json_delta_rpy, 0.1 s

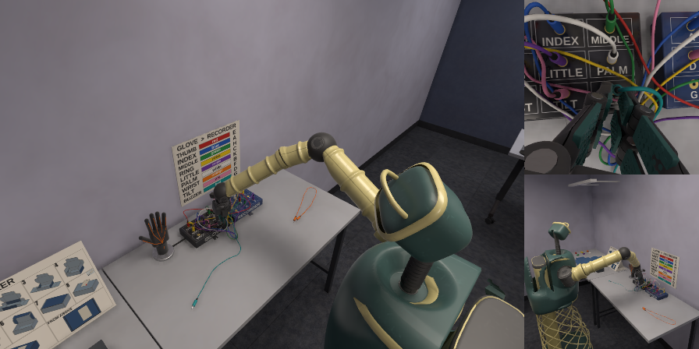R 926 -90 80, 28 -9 -96, -30 -95 0, 11. Base. Camera -9 565 1152, 58 -58 -58, -70 -72 3

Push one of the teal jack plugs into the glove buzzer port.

{"arm": {"position": {"x": -0.8, "y": 0.6, "z": -1.3}, "grip": 0.00}}
